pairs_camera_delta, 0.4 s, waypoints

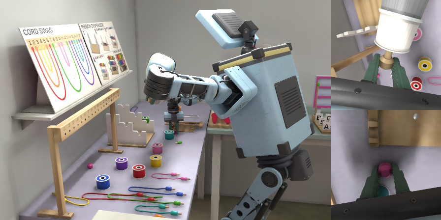R 52 130 1894, 3 96 29, 100 -5 5, 26. L -73 -48 1561, -33 80 51, 70 57 -44, 24. Base. Camera 685, -2 -96 -29

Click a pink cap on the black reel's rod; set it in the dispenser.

R: position x=+0 y=-18 z=-5 rotation rx=-0.3 ry=+0.2 rz=+0.7 grip=-26 | L: position x=+0 y=+0 z=+0 rotation rx=+0.2 ry=+0.0 rz=-0.2 grip=-24 | base forward=+0 left=+0 turn_left=+0.0
